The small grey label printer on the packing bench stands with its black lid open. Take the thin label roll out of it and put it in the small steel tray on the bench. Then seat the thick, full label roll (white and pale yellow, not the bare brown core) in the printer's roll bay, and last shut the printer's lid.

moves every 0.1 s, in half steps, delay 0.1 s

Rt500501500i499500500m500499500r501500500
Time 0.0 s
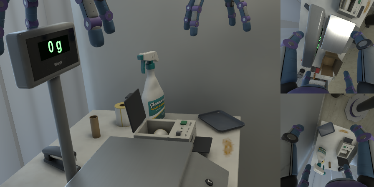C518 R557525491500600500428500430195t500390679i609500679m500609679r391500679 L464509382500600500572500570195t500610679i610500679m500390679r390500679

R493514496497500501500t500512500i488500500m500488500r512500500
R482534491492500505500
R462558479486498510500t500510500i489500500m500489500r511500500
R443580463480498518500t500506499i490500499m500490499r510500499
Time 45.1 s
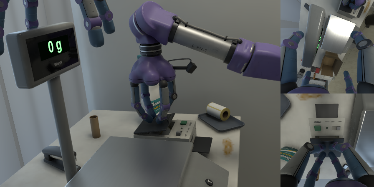C518 R504581449500600500410500456019t500480679i520500679m500519679r480500679 L464509382500600500572500570195t500610679i610500679m500390679r390500679

R504522498
R503518499
Rt500499500
Rm501501500
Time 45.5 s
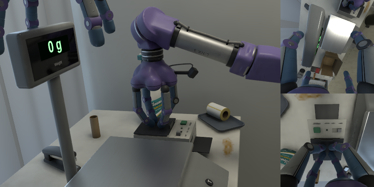C518 R505584448500600500410500456018t500481679i520500679m500519679r480500679 L464509382500600500572500570195t500610679i610500679m500390679r390500679

hold
R503512499t500492501i507501501m501508501r493500501
R504492498t500478500i522501500m501523500r478500500
R508464498499500502500t500473500i527501500m500528500r473500500
R521432496503500511500t500482500i519500500m500519500r481500500
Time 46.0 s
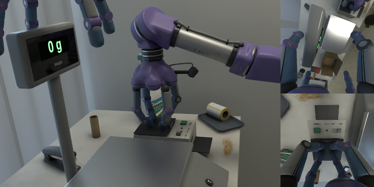C518 R505582448500600500410500456044t500467679i530500678m500531678r470500678 L464509382500600500572500570195t500610679i610500679m500390679r390500679

R535418496506500518500t500497500i506500500m500505500r494500500
R549422493508500521500t500504501i498499501r502500501
R555430491507500523500m500496500
R546446493506500520500t500502500
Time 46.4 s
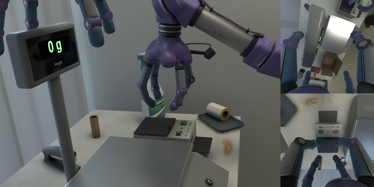C518 R513566447486599505411490456063t500459679i541500679m500542678r459500679 L464509382500600500572500570195t500610679i610500679m500390679r390500679

R532464494503500514500i499500500m500499501
R515482498501500506500
hold
hold
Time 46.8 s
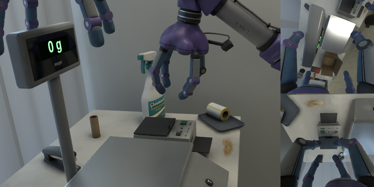C518 R519559446477597508412483455060t500460679i540500679m500540679r460500679 L464509382500600500572500570195t500610679i610500679m500390679r390500679

hold
hold
hold
hold
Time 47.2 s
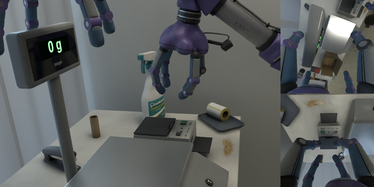C518 R519559446477597507412483455060t500460679i540500679m500540679r460500679 L464509382500600500572500570195t500610679i610500679m500390679r390500679

hold
hold
hold
hold
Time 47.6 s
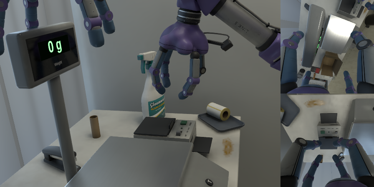C518 R519559446477597507412483455060t500460679i540500679m500540679r460500679 L464509382500600500572500570195t500610679i610500679m500390679r390500679

done
